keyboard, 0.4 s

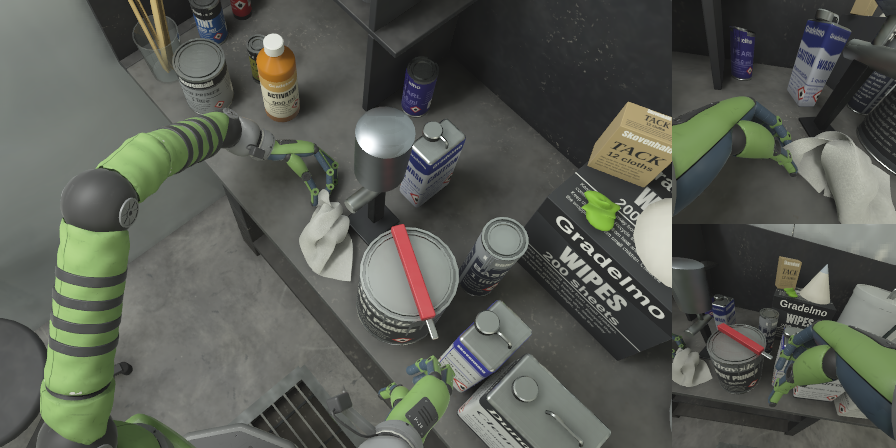R 95 881 120, -11 94 32, 86 -8 51, 35, tips 15 16 147, 24 66 144, 6 66 143. L -31 1165 557, 42 71 -57, -81 2 -58, 20, tips 15 -24 147, 23 -53 144, 7 -64 143. Camera 1182, 0 92 39, 100 0 0

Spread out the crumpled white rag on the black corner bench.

L> x13 thumb 0 -5 0 index 0 8 0 middle 0 2 0
